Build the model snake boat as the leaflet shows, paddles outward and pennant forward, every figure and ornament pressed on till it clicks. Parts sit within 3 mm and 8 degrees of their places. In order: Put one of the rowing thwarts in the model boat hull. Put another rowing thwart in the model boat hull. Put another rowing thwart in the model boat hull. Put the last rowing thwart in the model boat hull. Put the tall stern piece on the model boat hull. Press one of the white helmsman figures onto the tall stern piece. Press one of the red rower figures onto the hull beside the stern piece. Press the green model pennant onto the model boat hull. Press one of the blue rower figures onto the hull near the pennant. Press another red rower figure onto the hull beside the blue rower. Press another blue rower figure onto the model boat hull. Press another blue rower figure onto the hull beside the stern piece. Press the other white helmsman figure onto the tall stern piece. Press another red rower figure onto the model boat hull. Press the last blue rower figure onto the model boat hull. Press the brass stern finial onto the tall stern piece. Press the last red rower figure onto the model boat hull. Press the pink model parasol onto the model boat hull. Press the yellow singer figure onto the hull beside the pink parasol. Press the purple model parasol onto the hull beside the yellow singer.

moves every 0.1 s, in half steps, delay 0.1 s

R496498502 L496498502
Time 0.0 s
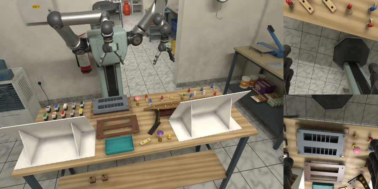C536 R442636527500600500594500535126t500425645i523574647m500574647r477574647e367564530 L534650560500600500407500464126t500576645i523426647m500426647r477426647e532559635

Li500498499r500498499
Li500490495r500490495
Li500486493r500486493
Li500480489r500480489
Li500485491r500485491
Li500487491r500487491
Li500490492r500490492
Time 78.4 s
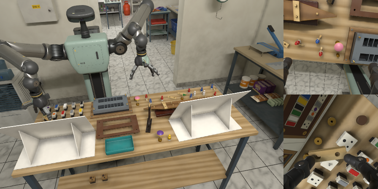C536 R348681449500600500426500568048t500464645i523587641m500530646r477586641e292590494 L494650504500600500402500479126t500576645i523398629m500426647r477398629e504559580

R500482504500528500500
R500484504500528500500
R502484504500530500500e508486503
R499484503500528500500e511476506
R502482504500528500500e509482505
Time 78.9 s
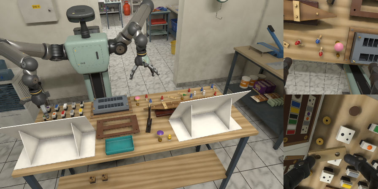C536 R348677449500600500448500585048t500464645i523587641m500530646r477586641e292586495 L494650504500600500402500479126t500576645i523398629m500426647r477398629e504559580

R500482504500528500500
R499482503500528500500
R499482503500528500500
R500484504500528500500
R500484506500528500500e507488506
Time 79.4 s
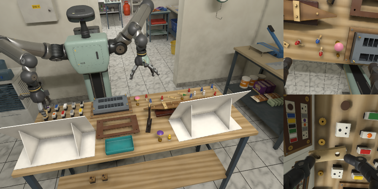C536 R348672449500600500472500596048t500464645i523587641m500530646r477586641e292585496 L494650504500600500402500479126t500576645i523398629m500426647r477398629e504559580

R500486504500524500500e509480507
R499488503501518502500e509484505
R499492503500512500500e507492501
R499496503500506500500
hold
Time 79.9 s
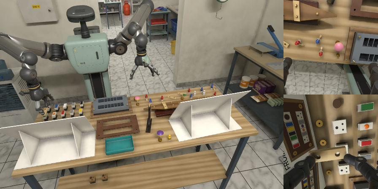C536 R348669450500600500490500599048t500464645i523587641m500530646r477586641e293582498 L494650504500600500402500479126t500576645i523398629m500426647r477398629e504559580

hold
hold
B500503500
B500508500
B500515500
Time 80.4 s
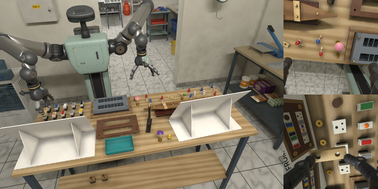C536 R349670450500600501490499599048t500464645i523587641m500530646r477586641e295582498 L495650505500600500402500479126t500576645i523398629m500426647r477398629e505559580

B500521500
B499526500
B499531500
B500537500
B500542500
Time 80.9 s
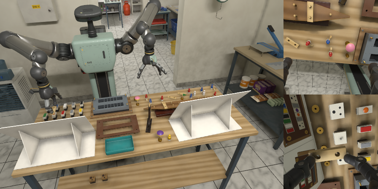C536 R364669454500600501490499599048t500464645i523587641m500530646r477586641e310582502 L510650508500600500402500479126t500576645i523398629m500426647r477398629e520559584

B499546500
B499552500
R504496505498502501500 B499555500
B499559500
R501498502500500500500 B499562500
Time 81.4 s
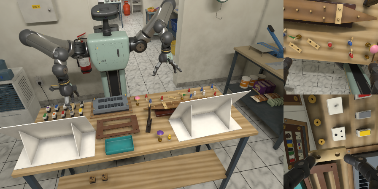C536 R393669460500600500491500600048t500464645i523587641m500530646r477586641e338582508 L538650515500600500402500479126t500576645i523398629m500426647r477398629e549559590

B499564500
B499568501
B499571500
B499573500
B499573500
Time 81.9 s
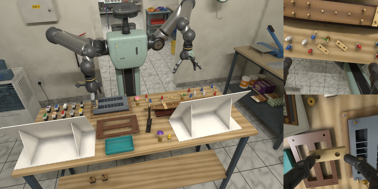C536 R429669468500600500490500600048t500464645i523587641m500530646r477586641e375582516 L575650523500600500402500479126t500576645i523398629m500426647r477398629e585559598

B498573500
B498573500
B499572500
R499498503 B499571501
B499571500
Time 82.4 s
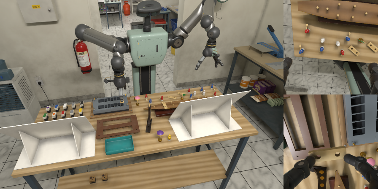C536 R468669477500600500490500600048t500464645i523587641m500530646r477586641e414582525 L614650532500600500402500479126t500576645i523398629m500426647r477398629e624559607

B499568500
B499566500
B499564500
B499562500
B499556500
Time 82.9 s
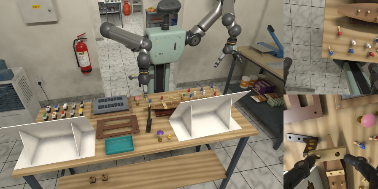C536 R504669485500600500490500600048t500464645i523587641m500530646r477586641e449582533 L649650540500600500402500479126t500576645i523398629m500426647r477398629e659559615

B499552500
B500547500
B500544500
B499539500
B499533500
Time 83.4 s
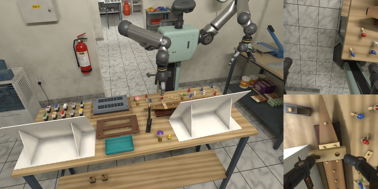C536 R529669491500600500490500600048t500464645i523587641m500530646r477586641e473582539 L674650545500600500402500479126t500576645i523398629m500426647r477398629e684559621

B499528500
B500522500
B500516500
B500510500
hold
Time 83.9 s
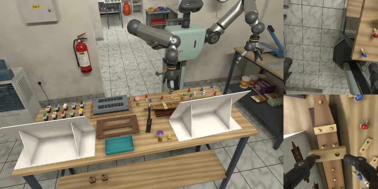C536 R539669493500600500490500600048t500464645i523587641m500530646r477586641e484582541 L685650548500600500402500479126t500576645i523398629m500426647r477398629e694559623

hold
hold
R501502502
R505506502
R510514502
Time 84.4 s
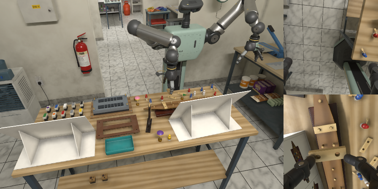C536 R539670493500600500490500600048t500464645i523587641m500530646r477586641e484582541 L685650548500600500402500479126t500576645i523398629m500426647r477398629e695559623

R514520503
R514528503498500501500
R513536501
R513540501
R512540502
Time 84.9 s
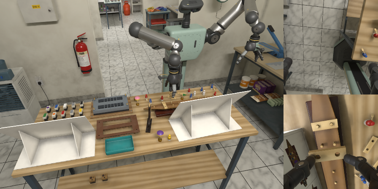C536 R543679493499600500490500600048t500464645i523587641m500530646r477586641e487586537 L685650548500600500402500479126t500576645i523398629m500426647r477398629e695559623

R508540503497500499500
R503540503
R501534502498500501500
R499526503
R499518503
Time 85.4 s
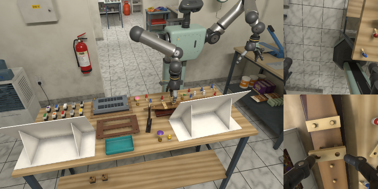C536 R545689493499600498490501600048t500464645i523587641m500530646r477586641e488591534 L685650548500600500402500479126t500576645i523398629m500426647r477398629e695559623

R499510503
hold
hold
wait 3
R500498500
Re506494500
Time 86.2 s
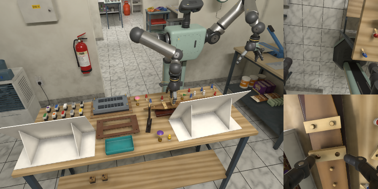C536 R545690493499600498490502600048t500464645i523587641m500530646r477586641e488591533 L685650548500600500402500479126t500576645i523398629m500426647r477398629e695559623

R501498502
hold
hold
R499500503
R501500502
R501502502
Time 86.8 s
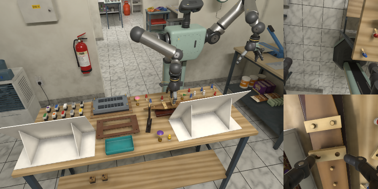C536 R545690493499600498490502600048t500464645i523587641m500530646r477586641e488591533 L685650548500600500402500479126t500576645i523398629m500426647r477398629e695559623

R503504501
R501506502502498499500
R499506503
R499506503
R499506503
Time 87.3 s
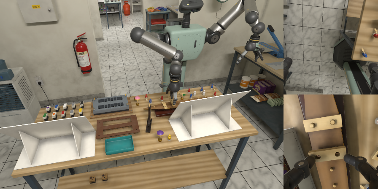C536 R545692493499600499489501599048t500464645i523587641m500530646r477586641e489592533 L685650548500600500402500479126t500576645i523398629m500426647r477398629e695559623

R498508501
R498508501
R499508503
R499506503e496516495
R499506503e495520493
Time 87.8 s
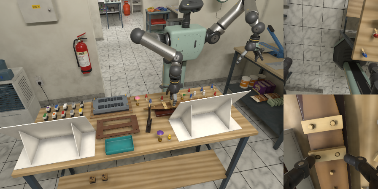C536 R545694493499600499489501599048t500464645i523587641m500530646r477586641e488594532 L685650548500600500402500479126t500576645i523398629m500426647r477398629e695559623

R499504503e495516493
R498502501
R501502502
R501500502
hold
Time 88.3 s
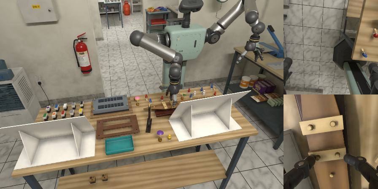C536 R545696493499600499489501599048t500464645i523587641m500530646r477586641e488596531 L685650548500600500402500479126t500576645i523398629m500426647r477398629e695559623

hold
Ri500501499m500498500r500502499
Rt500499500i500508495m500503500r500508495
Rt500496500i500513491m500507500r500512492
Rt500495500i500513491m500509500r500512491
Ri500510492r500510492
hold
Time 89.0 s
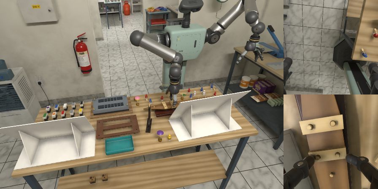C536 R545695493499600499489501599057t500461645i523599632m500536646r477598633e488596531 L685650548500600500402500479126t500576645i523398629m500426647r477398629e695559623

hold
hold
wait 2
R499492503
R499482503
R499468503
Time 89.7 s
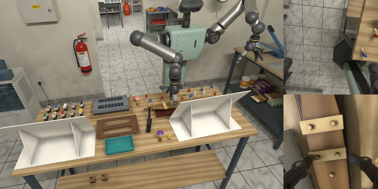C536 R545694493499600499489501599061t500460645i523602630m500539646r477603629e487595532 L685650548500600500402500479126t500576645i523398629m500426647r477398629e695559623

R499456503
R502456506
R505462511500502500500
R513470525500510500500
R523476540500516500500
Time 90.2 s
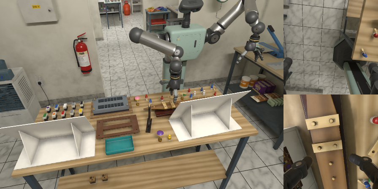C536 R546684495500600499491501600061t500460645i523602630m500539646r477603629e487591534 L685650548500600500402500479126t500576645i523398629m500426647r477398629e695559623

R533480558500518500500
R541482572500518500500e510484504
R542486580500518500500e514484503
R542490580502518499500e520478502
R539494575502518499500e526470505
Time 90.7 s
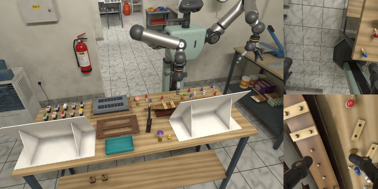C536 R556680512499600499508501600061t500460645i523602630m500539646r477603629e489586535 L685650548500600500402500479126t500576645i523398629m500426647r477398629e695559623

R535500570502518499500e526476500
R532504567502520499500
R530508561502520499500
R529514559502518499500
R526518558501516497500
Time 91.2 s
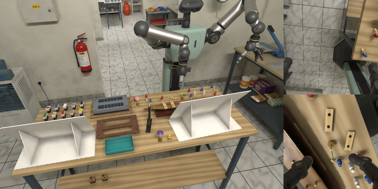C536 R565681530499600499526501597061t500460645i523602630m500539646r477603629e497583534 L685650548500600500402500479126t500576645i523398629m500426647r477398629e695559623

R523518551500514500500
R519516542500512500500
R512512530502508499500
R505508517502504499500
R501502508e504496500
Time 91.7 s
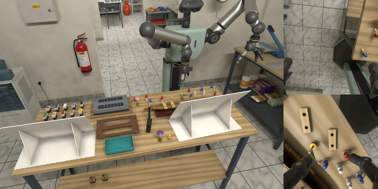C536 R571685541499600500536500593061t500460645i523602630m500539646r477603629e504584531 L685650548500600500402500479126t500576645i523398629m500426647r477398629e695559623

R499500503
hold
hold
Rt500498501m500502501
Rt500489503m500511503
Rt500479503m500523503
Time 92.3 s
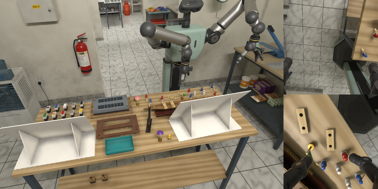C536 R571686541499600500537500593067t500457646i523602630m500542647r477603629e504583531 L685650548500600500402500479126t500576645i523398629m500426647r477398629e695559623

Rt500470500m500530500
Rt500473498m500525498
hold
hold
Rm500502499
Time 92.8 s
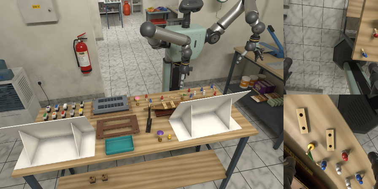C536 R571686541499600500537500593126t500425646i523602630m500573647r477603629e504583531 L685650548500600500402500479126t500576645i523398629m500426647r477398629e695559623

hold
R499500503t500503500m500497500
R499504503t500507500m500493500
R499508503499502498500t500510500m500490500
R498508501t500510499m500490499
R496508502t500509499m500490499
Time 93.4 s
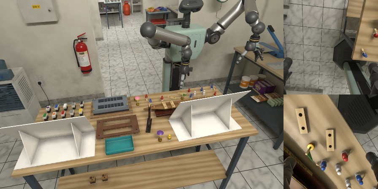C536 R571687541500600500537500593115t500432646i523602630m500565647r477603629e504584530 L685650548500600500402500479126t500576645i523398629m500426647r477398629e695559623

R497508503t500508499m500490499
R499508503500502500500t500506499m500489500
R499508503t500506499m500489500
R499508503t500507500m500488499
R496508502t500508500m500488494
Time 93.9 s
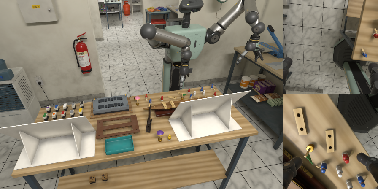C536 R571690542500600500538500592089t500443645i523602630m500549646r477603629e505586529 L685650548500600500402500479126t500576645i523398629m500426647r477398629e695559623

R496506502t500509500m500488489
R496508502500502500500t500509500m500489486
R499508503t500509497m500490490
R499508503t500509493m500490494
R499508503t500509491m500497498
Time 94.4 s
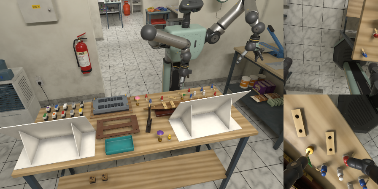C536 R571692542500600500539500592059t500454644i523602630m500531632r477603629e505588528 L685650548500600500402500479126t500576645i523398629m500426647r477398629e695559623

R498508501t500509488m500497499
R498506501498502501500t500509489m500496500
R498506501t500510492m500496500
R498518501t500508496
R498536501t500500503i500501499m500497499
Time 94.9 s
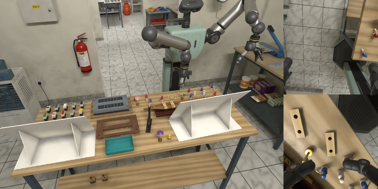C536 R571694541499600499540501592038t500469629i523602630m500525631r477603629e507589527 L685650548500600500402500479126t500576645i523398629m500426647r477398629e695559623

R498546501t500503501i500499501m500487494r500496503
R498548501t500503500i500502498m500501500r500501500e513530484
R496550502499500498500i500502498m500503501e513532484
R497548503t500503499i500502498r500502498e511534485
R499540503i500502498
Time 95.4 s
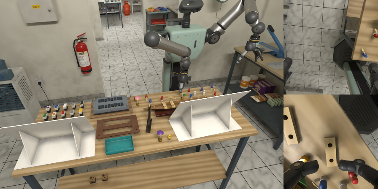C536 R570708541500600500540500592031t500473629i523601631m500522630r477602629e511598522 L685650548500600500402500479126t500576645i523398629m500426647r477398629e695559623

R499526503
R498514501
R497512503
R499510503
R498510501
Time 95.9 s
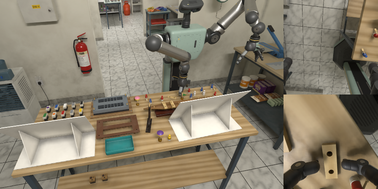C536 R570714542500600500540500592032t500474629i523601631m500524630r477602629e512602521 L685650548500600500402500479126t500576645i523398629m500426647r477398629e695559623

R498508501
R499506503
R499504503
R499502503
hold
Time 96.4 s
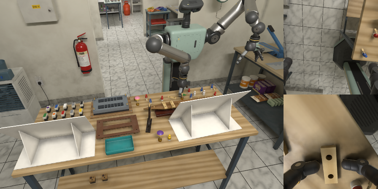C536 R570716542500600500540500592032t500474629i523601631m500524630r477602629e513604520 L685650548500600500402500479126t500576645i523398629m500426647r477398629e695559623

R498500501
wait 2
Rt500502500i500502498m500499500
Rt500505500m500495500
Rt500505500
hold
Rt500503500m500496500
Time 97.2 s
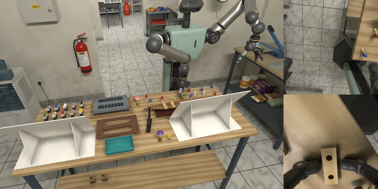C536 R570716541500600499540500592024t500478629i523600631m500520630r477602629e513604520 L685650548500600500402500479126t500576645i523398629m500426647r477398629e695559623

Rm500496500
Rt500503500m500496500
Rt500501500m500500501
Rt500500499i500502498m500498499r500499501
Rt500501498i500498501m500495497r500497503
Ri500495504r500495504
Rt500503499i500495504m500495498r500494505
Ri500497502r500494505
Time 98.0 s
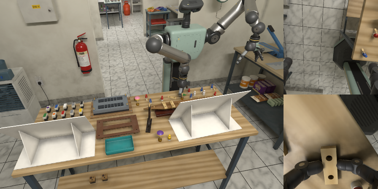C536 R570716542500600499540500592019t500479628i523595636m500516629r477600631e513604520 L685650548500600500402500479126t500576645i523398629m500426647r477398629e695559623

Ri500499501r500494505
Rr500494505
R498498501t500503499i500501499r500494505
R498492501
R498486501
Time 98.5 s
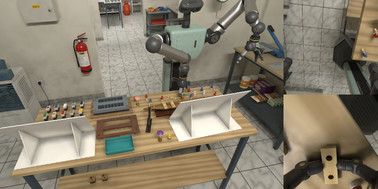C536 R570715542500600500540500592018t500480629i523590640m500516630r477596635e512603520 L685650548500600500402500479126t500576645i523398629m500426647r477398629e695559623

R499482503r500493505
R499480503
R499480503
R499482503r500497502
R499484503
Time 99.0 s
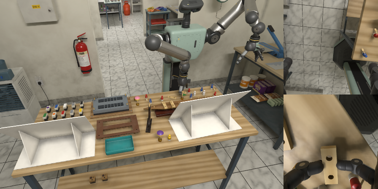C536 R571711542500600499540500592018t500480629i523587641m500516630r477589640e511600522 L685650548500600500402500479126t500576645i523398629m500426647r477398629e695559623

R498482501
R498474501
R498462501e491470515
R498454501e488464518
R499448503e484464519
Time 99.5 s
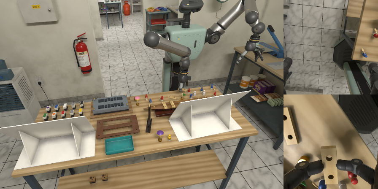C536 R570702541500600499540501592018t500480629i523587641m500516630r477588641e509593525 L685650548500600500402500479126t500576645i523398629m500426647r477398629e695559623

R499452503500504500500e487472516
R501458497500508500500e490476513
R509466490501518502500e499482509
R518472482501528502500e509486505
R528476473500530500500e518490501
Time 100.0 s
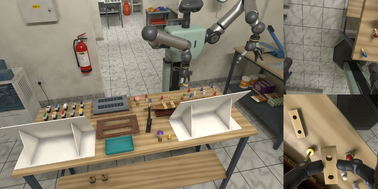C536 R573692539499600500552501586018t500480629i523587641m500516630r477588641e507587528 L685650548500600500402500479126t500576645i523398629m500426647r477398629e694559623

R536476466500530500500
R542478459500530500500
R546482453498532501500
R545486451498532501500
R544490454497532499500
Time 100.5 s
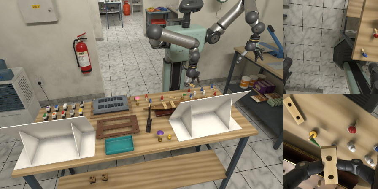C536 R584687527499600500574501567018t500480629i523587641m500516630r477588641e516586527 L685650548500600500402500479126t500576645i523398629m500426647r477398629e695559623

R543494456497530499500
R543496458497530499500e545504494
R543500458499530498500e548506495
R548502454500532500500
R546504453498532501500
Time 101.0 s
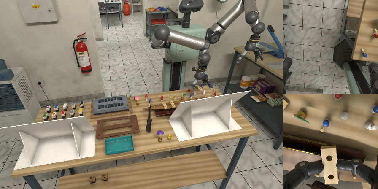C536 R597686515499600499591502542018t500480629i523587641m500516630r477588641e529588525 L685650548500600500402500479126t500576645i523398629m500426647r477398629e695559623

R544506454497532499500
R538508461497528499500
R530510468497526499500
R518514480497516499500
R507518491
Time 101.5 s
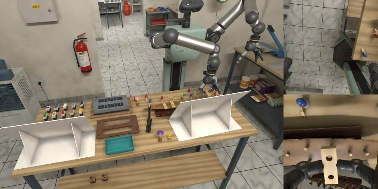C536 R607689505498600499598502519018t500480629i523587641m500516630r477588641e540593524 L685650548500600500402500479126t500576645i523398629m500426647r477398629e695559623

R501526497
R498532501
R497526503
R497516503
hold
